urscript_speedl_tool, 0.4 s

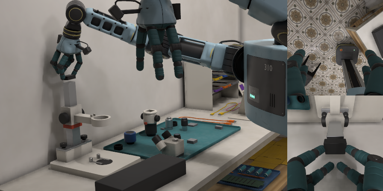R -287 243 1611, -28 94 19, -57 0 -82, 35, tips 19 -25 131, 19 26 131, -19 11 127, -19 -10 127. L 22 137 914, 0 100 0, -28 0 96, 112, tips 19 66 131, 19 -66 131, -19 -66 131, -19 66 131. Base. Camera 567, -1 20 98, 100 5 0

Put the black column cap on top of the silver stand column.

speedl(in_tool([0.000, 0.002, 0.005, 0.00, 0.14, 0.01]), a=5) # right
rq_move(209) # right
set_thumb([0.000, 0.000, 0.000]) # right
set_index([0.000, 0.000, 0.000]) # right
set_middle([0.000, 0.000, 0.000]) # right
set_ring([0.000, 0.000, 0.000]) # right
speedl(in_tool([0.001, -0.002, 0.001, 0.00, 0.00, 0.00]), a=5) # left
rq_move(0) # left
set_thumb([0.000, 0.000, 0.000]) # left
set_index([0.000, 0.000, 0.000]) # left
set_middle([0.000, 0.000, 0.000]) # left
set_ring([0.000, 0.000, 0.000]) # left
set_base([0.000, 0.000, 0.000])
